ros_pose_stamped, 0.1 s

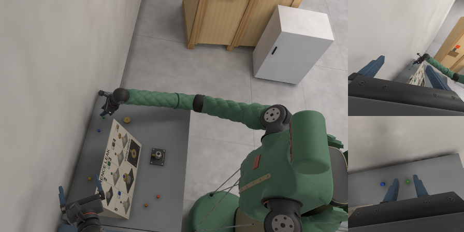R 971 -313 935, 51 6 -86, 11 -99 0, 38. L 849 252 1382, 51 -82 -25, -85 -53 1, 110. Camera 603 524 2388, -3 -53 -85, -98 -16 13
right_pose: {position: {x: 0.9708, y: -0.3133, z: 0.9347}, orientation: {x: -0.962, y: -0.051, z: -0.268, w: 0.015}}
right_gripper: {position: 0.0380}
left_pose: {position: {x: 0.8488, y: 0.2515, z: 1.3821}, orientation: {x: 0.694, y: -0.381, z: 0.533, w: 0.299}}
left_gripper: {position: 0.1100}

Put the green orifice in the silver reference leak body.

right_pose: {position: {x: 0.9711, y: -0.3126, z: 0.9323}, orientation: {x: -0.964, y: -0.048, z: -0.263, w: 0.012}}
left_pose: {position: {x: 0.8485, y: 0.2515, z: 1.3821}, orientation: {x: 0.693, y: -0.381, z: 0.533, w: 0.299}}
